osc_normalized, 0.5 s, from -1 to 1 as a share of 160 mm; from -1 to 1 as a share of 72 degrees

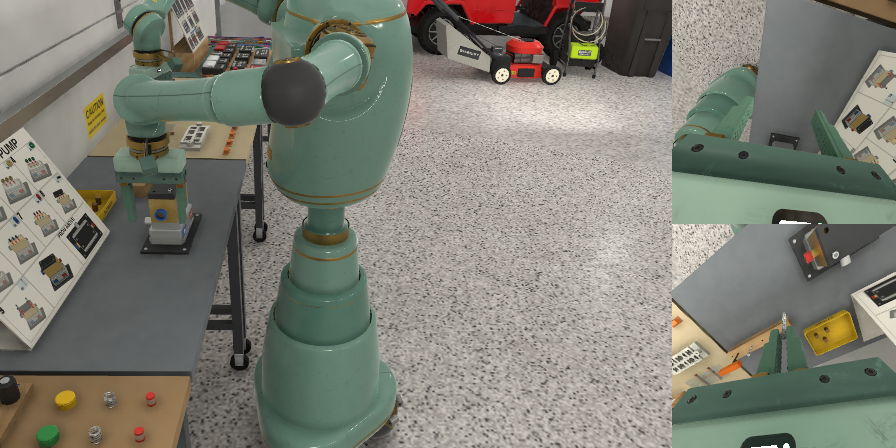R 407 -163 1101, 0 0 -100, 50 87 0, 9. L 398 328 1070, 0 0 -100, 98 -21 0, 77. Base. Camera 331 1276 1567, -24 -84 -49, -97 25 4

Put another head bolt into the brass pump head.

[-0.086, 0.245, 0.083, -0.001, 0.004, 0.273, 1.00, 0.000, 0.000, 0.000, 0.000, 0.000, 0.000, -0.40, 0.000, 0.000, 0.000]
